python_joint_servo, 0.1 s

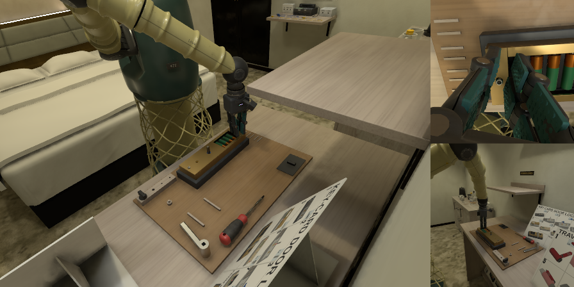R joints 122 9 51 110 -66 -52 78, 614 101 86, 0 0 -100, 5 -100 0, 16. Torso joints 605. Base. Camera 1304 -265 620, -74 29 -61, 42 90 -9
arm.servo_j([2.121, 0.157, 0.889, 1.923, -1.146, -0.900, 1.368])
arm.gripper.move(0.016)
torso.move(0.605)
base.move(0.000, 0.000, 0.000)

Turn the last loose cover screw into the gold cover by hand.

arm.servo_j([2.070, 0.184, 0.952, 1.920, -1.207, -0.963, 0.926])
